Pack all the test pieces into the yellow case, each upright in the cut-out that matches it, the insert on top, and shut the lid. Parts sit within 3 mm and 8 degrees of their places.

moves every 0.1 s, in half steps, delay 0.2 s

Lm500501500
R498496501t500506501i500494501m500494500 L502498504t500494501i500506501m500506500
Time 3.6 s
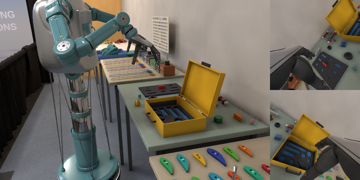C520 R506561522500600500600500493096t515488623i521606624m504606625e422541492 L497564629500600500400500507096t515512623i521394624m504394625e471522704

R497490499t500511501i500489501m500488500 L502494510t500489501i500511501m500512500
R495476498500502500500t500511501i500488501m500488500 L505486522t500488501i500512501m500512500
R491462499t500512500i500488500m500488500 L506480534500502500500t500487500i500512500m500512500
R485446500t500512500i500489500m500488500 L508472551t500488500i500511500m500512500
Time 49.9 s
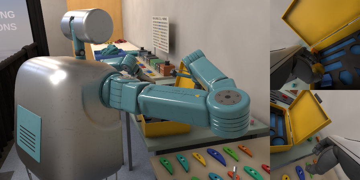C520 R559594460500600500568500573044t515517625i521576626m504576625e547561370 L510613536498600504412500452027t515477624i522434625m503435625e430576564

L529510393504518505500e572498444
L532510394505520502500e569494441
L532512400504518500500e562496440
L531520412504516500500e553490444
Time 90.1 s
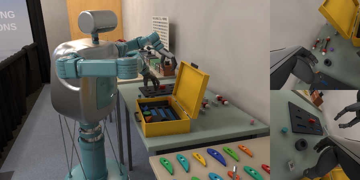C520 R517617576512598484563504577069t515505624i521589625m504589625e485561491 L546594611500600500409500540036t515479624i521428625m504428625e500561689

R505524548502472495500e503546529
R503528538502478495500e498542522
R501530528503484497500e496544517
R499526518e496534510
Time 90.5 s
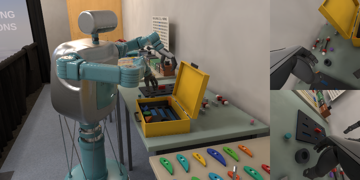C520 R519622587519598489545501589069t515505624i521589625m504589625e487572499 L546594611500600500409500540036t515479624i521428625m504428625e500561689

R500518506500496500500
R500510500
hold
hold
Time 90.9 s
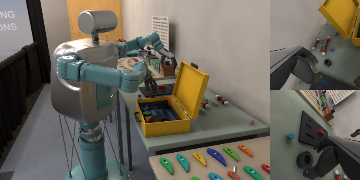C520 R519627590521597491539501592069t515505624i521589625m504589625e486578501 L546594611500600500409500540036t515479624i521428625m504428625e500561689

hold
R501510502502502499500t500507500i500495500m500495500
R501520502
R503526501t500506500i500495500m500495500
R503526501t500505500i500495500m500495500e493530503
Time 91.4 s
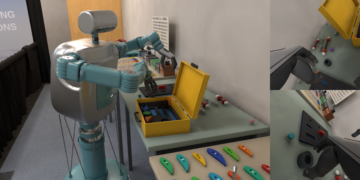C520 R519628591521597491540500592067t515506624i521588625m504588625e486579501 L546594611500600500409500540036t515479624i521428625m504428625e500561689

R499520503t500504500i500495500m500495500e491534504
R500514500t500499500i500495500m500495500e492526501
Rt500499500i500495500m500495500e496514500
Ri500499500m500495500
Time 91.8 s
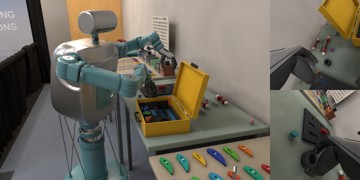C520 R519633591521597491540500592054t515512624i521581625m504581625e484585502 L546594611500600500409500540036t515479624i521428625m504428625e500561689

Rt500505500i500498500m500499500
Rt501516499i500492499m500498500
Rt502525496i500485497m500494498
Rt502527495i500483497m500492498
Rt502527494i499482496m501490497
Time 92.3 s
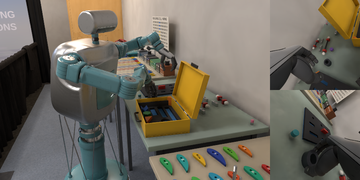C520 R519634591521597491540500592049t515513624i521578625m504578625e484586502 L546594611500600500409500540036t515479624i521428625m504428625e500561689

Rm501490498
hold
R500496500
R502490499
R504478494
R505466485500502500500
R510454472
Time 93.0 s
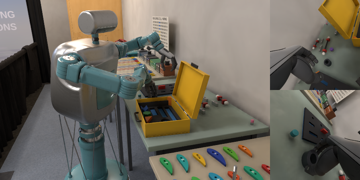C520 R519633591521597491540500592048t516514624i521577625m504577625e484586502 L546594611500600500409500540036t515479624i521428625m504428625e500561689

R516446459498504501500
R520442444497506499500
R520442429497506499500
R521448414499506498500
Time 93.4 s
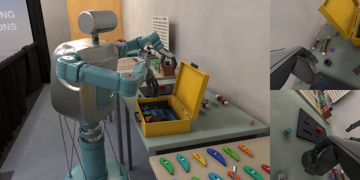C520 R522623583521597490542500591048t516514624i521577625m504577625e485581497 L546594611500600500409500540036t515479624i521428625m504428625e500561689

R520456405498504496500
R515468401498502496500e468476422
R511482396498502496500e460482419
R510494394498502496500
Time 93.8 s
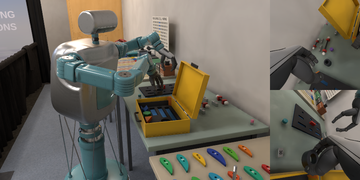C520 R526613565523597488545500589048t516514624i521577625m504577625e481576483 L546594611500600500409500540036t515479624i521428625m504428625e500561689

R513504395498502496500t500527495i499482497
R518510395
R520514397499500498500
R522516396
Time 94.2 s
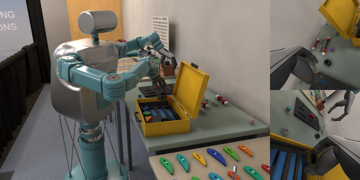C520 R529613542525596488546499589048t515514624i521577625m504577625e472574467 L546594611500600500409500540036t515479624i521428625m504428625e500561689

R522516396
R523516398
R524518399497500499500
R521518405e469500478
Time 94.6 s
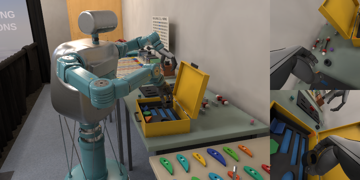C520 R533616520526596488546499589048t515514625i521577625m504577625e461576456 L546594611500600500409500540036t515479624i521428625m504428625e500561689

R517520415e473500483
R513522432497500499500
R510526451
R508524471
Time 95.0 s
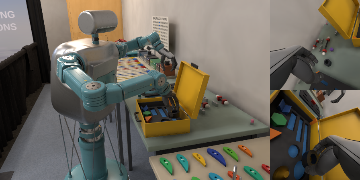C520 R538621501526596487546500589048t515514625i521577625m504577625e454577452 L546594611500600500409500540036t515479624i521428625m504428625e500561689

R503518486
R500510496t502528494
R500504500
hold
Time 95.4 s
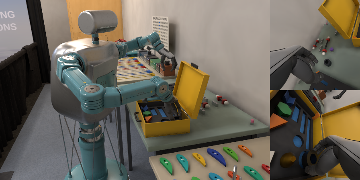C520 R539626495527595486546500589048t515514625i521577625m504577625e452579451 L546594611500600500409500540036t515479624i521428625m504428625e500561689

hold
hold
R501504502502496499500
R502510504
R502512504
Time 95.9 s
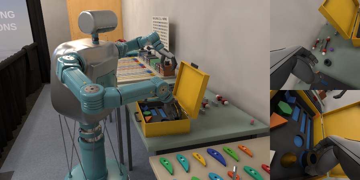C520 R539626495527595486546500589048t515514625i521577625m504577625e452579451 L546594611500600500409500540036t515479624i521428625m504428625e500561689

R499508503
R495504504
R493502503
R494502500501498502500
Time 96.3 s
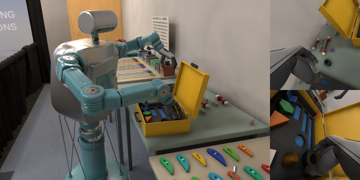C520 R539629496527595487544499590048t515514625i521577625m504577625e452581452 L546594611500600500409500540036t515479624i521428625m504428625e500561689

R497502497502498506500
R501502502503500507500
R504502505503500507500
R502502504503500507500
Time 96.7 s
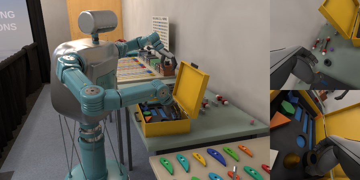C520 R539629496526596488544499590048t514514624i521577625m504577625e452581452 L547594611500600500409500540036t515479624i521428625m504428625e500561689

R500504500503500507500
R502506499t504528494
R502506499
R502502499
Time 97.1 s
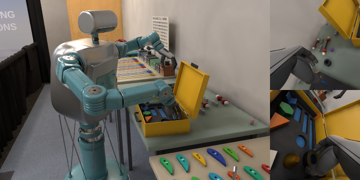C520 R539630496521597490544499590048t514514624i521577626m504577625e454581453 L546594611500600500409500540036t515479624i521428625m504428625e500561689

hold
hold
R500502500t501514498i500491499m500495499 L504504498500498500500t500506500i500494500m500494500
R500504500t499500500i499500500m500500501 L507510497500494500500t500511500i500489500m500489500
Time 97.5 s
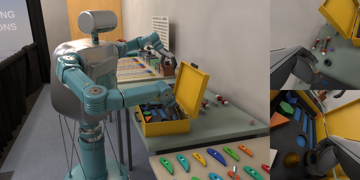C520 R539631496520597491544499590048t516514625i521577626m504576625e455582454 L546594611500600500409500540036t515479624i521428625m504428625e500561689

Rt500499500i500501500m500501500 L515518494500490500500
Rt500499500i500502500m500502500 L521524489500486500500
R502502499t500499500i500503500m500503499 L531532485500480500500
R502500499t500499500i500504500m500503500 L535542481500474500500
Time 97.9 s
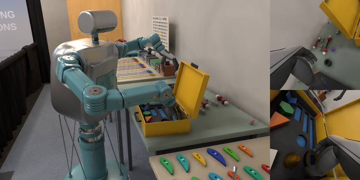C520 R539631496521597491544499590051t516511625i521577625m504577626e454582454 L549597610500600500407500535056t515488624i521418625m504418625e502562688

R500494500t500498500i500507500m500504500 L540556477502468499500
R498486501i500507500 L544566475501466497500
R493470499500504500500t499500500i500503500 L544570475501466497500
R487456499501506502500i500499500 L543566478502466499500
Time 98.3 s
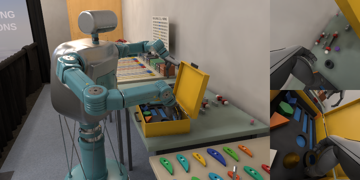C520 R539630496520597491544499590058t516509625i521582625m504581625e455582454 L556607606500600500401500516058t515490624i521417625m504417625e511567681

R476442495501512502500t500501500e480466478 L538552482500468500500
R466432490501518502500t500501500i500499500e469458472 L533540484499474498500
R453424485502526504500 L521536489499480498500
R442420481504532505500 L514536492500486500500
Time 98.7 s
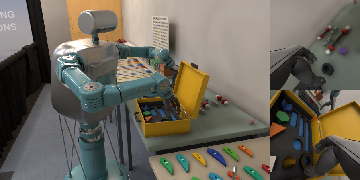C520 R535620495519598489550500587058t515510625i521583625m504582625e452577451 L565619601500600501400500492058t515490624i521417625m504417625e520576671

R434426477504536505500 L507530497
R431432474504538505500 L504520498
R428440471503538507500 L500508500499500498500
R422446469503536507500 L500502500
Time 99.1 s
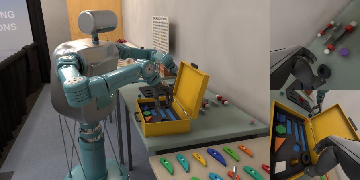C520 R523604491514598487569499572058t515510625i521583625m504582625e441569444 L568626600500600501401500484058t515490624i521417625m504417625e522580666

R416458465505536507500
R414472460505538507500
R427486459505538507500
R443498461504538505500
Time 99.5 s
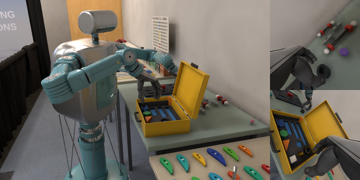C520 R505594484507599487586501551058t515510625i521583625m504582625e426563439 L568627600500600500401500484058t515490624i521417625m504417625e522580666

R459504463504538505500
R468504465506538504500
R476504467505536502500
R479504465504536500500
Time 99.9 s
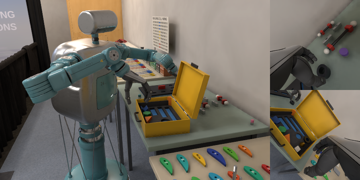C520 R494593476500599490597502525058t515510625i521583625m504582625e411561438 L568627600500600500401500484058t515490624i521417625m504417625e522580667

R479504465504538500500
R477506464504538500500
R472506464504538498500
R469506461504536498500
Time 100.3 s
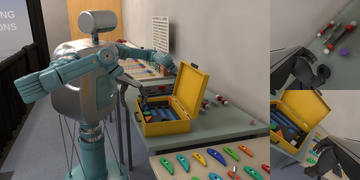C520 R489594468498600494600502497058t515510625i521583625m504582625e403561439 L568627600500600500401500484058t515490624i521417625m504417625e522580667

R465506462504534498500
R467504468503530497500
R474500478505524496500
R483498490503518497500
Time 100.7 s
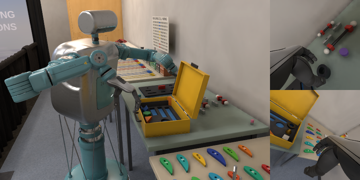C520 R482595461498600497596501471058t515510625i521583625m504582625e394561440 L568627600500600500401500484058t515490624i521417625m504417625e522580667

R491498495502512499500
R497498497502506499500
hold
hold
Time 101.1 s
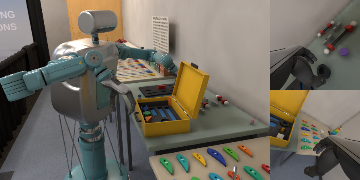C520 R479595458500600500592500460058t515510625i521583625m504582625e389560442 L568627600500600500401500484058t515490624i521417625m504417625e522580667

R501500502500500500500
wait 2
L500510500t500493500i500505500m500505500
L502522499
L502528499498500501500i500505500m500505500e499502498
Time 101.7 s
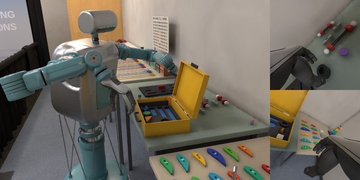C520 R479595459500600500591500460058t515510625i521583625m504582625e389560442 L568627600500600500401500484058t515490624i521417625m504417625e522580666

L500528500t500496500i500505500m500504500
L500522500t500496500i500505500m500504500
L500516500t500501500i500505500m500504500
Li500505500m500504500
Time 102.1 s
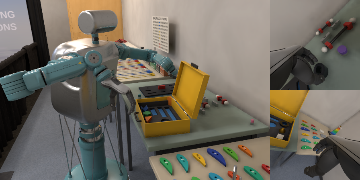C520 R479595459500600500592500460058t515510625i521583625m504582625e389560442 L568632600500600499401500484045t515483624i521423625m504423625e522581666

L500502500i500505500m500504500
Li499500500m500504500
Li500499500m500504500
Lm500504500
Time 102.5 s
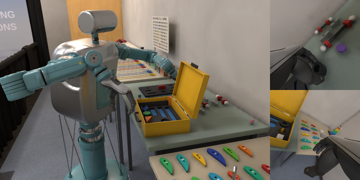C520 R479595459500600500592500460058t515510625i521583625m504582625e389560442 L568634600500600499401500484041t515484624i521428626m504428625e521582666

Lt501495500i500505500m500501500
Lt501488498i500509498m500502499
Li500507498
Lt501488498i500507498m500503499
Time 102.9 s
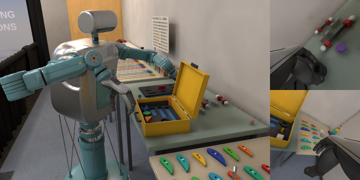C520 R479595459500600500592500460058t515510625i521583625m504582625e389560442 L568634600500600499401500484040t515484625i521428626m504430625e521582666

L500496500t501485498i499509498m500504499
L499490498t501486498
L497476497t501485498i499511498m500505499
L492462492502502499500
L481450486502504499500
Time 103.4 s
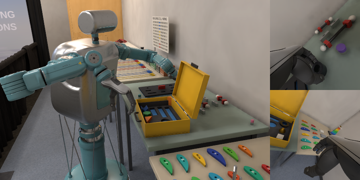C520 R479595459500600500592500460058t515510625i521583625m504582625e389560442 L568633600500600499401500484037t515482624i521429625m504430625e521582666

L465442478502508499500t501483496i500512497m500506498
L450440467504512498500t501480496i500513497
L434444456506516500500t501478495i500515496m500507498
L427450444504516500500i499515496e530492453
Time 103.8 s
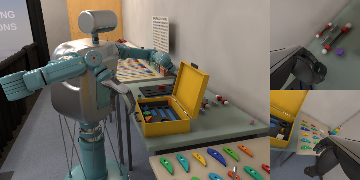C520 R479595459500600500592500460058t515510625i521583625m504582625e389560442 L564623597501600500401501487037t515482624i521430626m504431625e523580665

L424458432503516501500e539482436
L428468424501516502500e541472427
L430480419501512502500e541462412
L433490415501508502500e538454398
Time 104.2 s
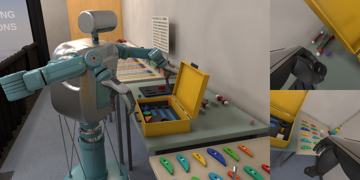C520 R479595459500600500592500460058t515510625i521583625m504582625e389560442 L549613586502600503400502498036t514481624i521430626m504431625e529577656

L435498410501506502500e532448388
L440502408500506500500e520446381
L446506405502506499500e509448380
L452510403503506501500e498468384
